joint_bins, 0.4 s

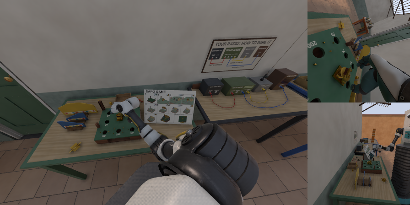R joints 19 7 89 29 -60 -66, 596 -230 168, 49 -20 -85, 57 81 14, 60, tips 15 9 124, 24 84 126, 7 84 125, -10 41 60, -22 40 55. Torso joints 449. Base. Head -46 46. Camera 48 -61 793, 48 -50 -72, -72 -70 0

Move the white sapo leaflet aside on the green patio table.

151 129 125 102 93 192 157 128 128 128 128 128 128 128 128 128 128 128 132 127 128 130 128 128 128 128 128 128
